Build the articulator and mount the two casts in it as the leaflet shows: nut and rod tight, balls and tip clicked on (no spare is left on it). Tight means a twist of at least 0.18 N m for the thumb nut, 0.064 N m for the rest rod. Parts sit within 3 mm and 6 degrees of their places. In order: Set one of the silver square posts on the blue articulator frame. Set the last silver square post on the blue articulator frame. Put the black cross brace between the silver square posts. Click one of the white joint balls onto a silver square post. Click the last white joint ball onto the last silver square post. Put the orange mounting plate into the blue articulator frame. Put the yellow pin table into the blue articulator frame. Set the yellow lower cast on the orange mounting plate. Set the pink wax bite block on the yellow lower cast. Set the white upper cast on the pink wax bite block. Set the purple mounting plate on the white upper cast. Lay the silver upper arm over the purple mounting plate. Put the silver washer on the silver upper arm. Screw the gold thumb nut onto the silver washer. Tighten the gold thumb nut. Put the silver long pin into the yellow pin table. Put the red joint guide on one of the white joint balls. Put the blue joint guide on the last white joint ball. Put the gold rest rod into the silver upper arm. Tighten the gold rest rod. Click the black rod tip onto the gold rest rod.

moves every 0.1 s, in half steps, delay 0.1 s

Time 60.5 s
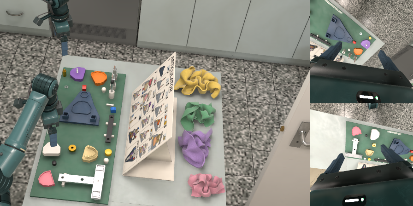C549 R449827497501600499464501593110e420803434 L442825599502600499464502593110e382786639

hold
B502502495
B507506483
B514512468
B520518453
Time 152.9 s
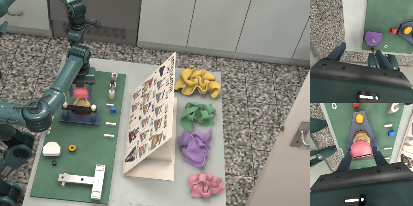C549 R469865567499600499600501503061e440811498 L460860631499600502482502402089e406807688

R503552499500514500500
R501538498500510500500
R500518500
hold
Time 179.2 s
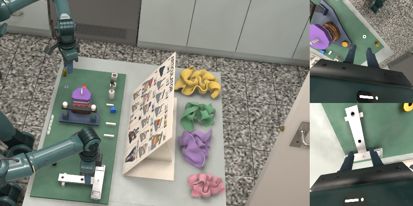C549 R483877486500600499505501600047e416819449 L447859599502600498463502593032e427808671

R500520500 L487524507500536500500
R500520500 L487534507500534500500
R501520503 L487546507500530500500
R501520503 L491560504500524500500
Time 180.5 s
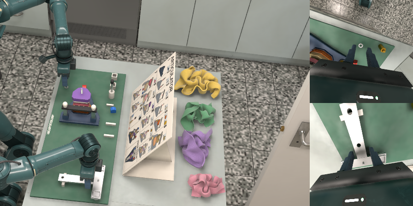C549 R483884487500600499505501600046e416822449 L444878601501600498496502600032e426818673

R500500500500500500460
hold
hold
hold
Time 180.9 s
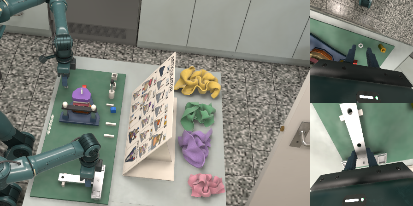C549 R483884487500600499505501600030e416822449 L444878601501600498495502600032e426818673

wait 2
R500478500
R497456501
R499428502
R498416504500502500500
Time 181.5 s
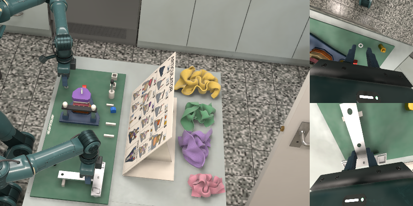C549 R483876487500600499505501600030e416819449 L444878601501600498495502600032e426818673

R498424513500512500500
R496448522500524500500
R492462530500532500500
R490468533500536500500
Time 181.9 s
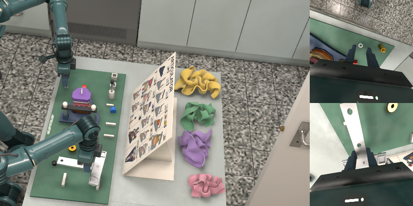C549 R482863491500600499521501598030e417814450 L444878601501600498495502600032e426818673

R489470535500536500500
R489472535499536502500
R490474538500536500500
R489478539500536500500
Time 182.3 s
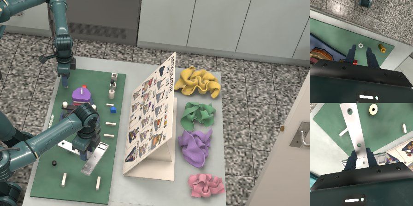C549 R480856499500600498550501587030e419812452 L444878601501600498495502600032e426818673

R488484538502536501500
R488488543502536501500
R487490545500536500500
R488492547500536500500e515488519
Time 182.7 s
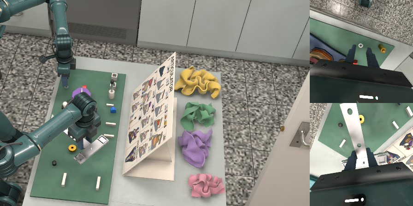C549 R478854507499600499569501572030e422811455 L444878601501600498495502600032e426818673

R488492547500536500500
R487492545500536500500
R486494547500536500500
R488496547500536500500
